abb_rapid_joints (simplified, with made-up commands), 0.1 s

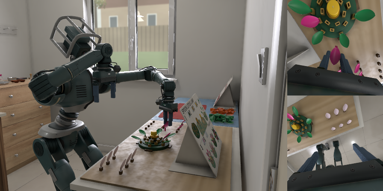R joints 99 44 -66 111 -71 116 -106, 377 -178 295, 0 0 -100, 0 -100 0, 110. L joints 98 36 -105 84 -82 81 -71, 526 190 103, -1 0 -100, -88 47 0, 31. Torso joints 327. Base. Camera 1065 -1068 496, -48 86 -17, 88 48 0
T_ROB_R: MoveAbsJ [99.2,43.6,-65.7,111.4,-71.1,115.5,-106.4], v10, fine, tool0;
T_ROB_R: g_MoveTo 110.0;
T_ROB_L: MoveAbsJ [98.4,35.8,-104.8,84.3,-81.7,81.0,-71.2], v10, fine, tool0;
T_ROB_L: g_MoveTo 31.0;
Set_torso [327.5];
Set_base [0.0,0.0,0.0];

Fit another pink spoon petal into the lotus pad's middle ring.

T_ROB_L: MoveAbsJ [98.1,30.5,-104.4,83.6,-81.9,80.8,-60.1], v300, fine, tool0;
T_ROB_L: g_MoveTo 26.1;
Set_base [-0.1,0.0,0.0];
